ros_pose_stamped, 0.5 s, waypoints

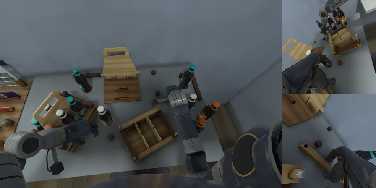R 452 -222 28, 0 -26 -97, 100 0 0, 37, tips 15 21 125, 24 73 125, 6 73 125, -10 40 66, -21 39 59. L 250 203 132, -1 0 -100, -58 81 0, 41, tips 15 -19 124, 24 -75 125, 6 -74 125, -10 -40 66, -21 -39 59. Base. Head -6 60. Camera 98 -6 735, 49 -5 -87, -10 -99 0
right_pose: {position: {x: 0.4520, y: -0.2215, z: 0.0281}, orientation: {x: 0.702, y: 0.700, z: -0.093, w: 0.092}}
right_gripper: {position: 0.0366}
right_thumb: {thumb_x: 0.0146, thumb_y: 0.0210, thumb_z: 0.1246}
right_index: {index_x: 0.0235, index_y: 0.0726, index_z: 0.1253}
right_middle: {middle_x: 0.0061, middle_y: 0.0726, middle_z: 0.1254}
right_ring: {ring_x: -0.0096, ring_y: 0.0401, ring_z: 0.0661}
right_little: {little_x: -0.0215, little_y: 0.0391, little_z: 0.0595}
left_pose: {position: {x: 0.2497, y: 0.2030, z: 0.1324}, orientation: {x: 0.306, y: -0.952, z: -0.001, w: 0.004}}
left_gripper: {position: 0.0410}
left_thumb: {thumb_x: 0.0154, thumb_y: -0.0185, thumb_z: 0.1245}
left_index: {index_x: 0.0238, index_y: -0.0747, index_z: 0.1252}
left_middle: {middle_x: 0.0058, middle_y: -0.0743, middle_z: 0.1251}
left_ring: {ring_x: -0.0098, ring_y: -0.0404, ring_z: 0.0657}
left_little: {little_x: -0.0215, little_y: -0.0393, little_z: 0.0592}
base: {forward: 0.0000, left: 0.0000, turn_left: 0.000}
head: {pan: -0.100, tilt: 1.050}

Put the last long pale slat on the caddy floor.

right_pose: {position: {x: 0.4515, y: -0.2222, z: 0.0182}, orientation: {x: 0.698, y: 0.704, z: -0.094, w: 0.090}}
right_gripper: {position: 0.0369}
right_thumb: {thumb_x: 0.0147, thumb_y: 0.0211, thumb_z: 0.1242}
right_index: {index_x: 0.0235, index_y: 0.0731, index_z: 0.1252}
right_middle: {middle_x: 0.0060, middle_y: 0.0725, middle_z: 0.1248}
right_ring: {ring_x: -0.0097, ring_y: 0.0401, ring_z: 0.0654}
right_little: {little_x: -0.0213, little_y: 0.0394, little_z: 0.0593}
left_pose: {position: {x: 0.2502, y: 0.2027, z: 0.1324}, orientation: {x: 0.308, y: -0.951, z: -0.001, w: 0.004}}
left_thumb: {thumb_x: 0.0153, thumb_y: -0.0188, thumb_z: 0.1245}
left_index: {index_x: 0.0237, index_y: -0.0752, index_z: 0.1251}
left_ring: {ring_x: -0.0098, ring_y: -0.0404, ring_z: 0.0656}
left_little: {little_x: -0.0210, little_y: -0.0392, little_z: 0.0583}
base: {forward: -0.0002, left: -0.0001, turn_left: 0.000}
head: {pan: -0.102, tilt: 1.049}
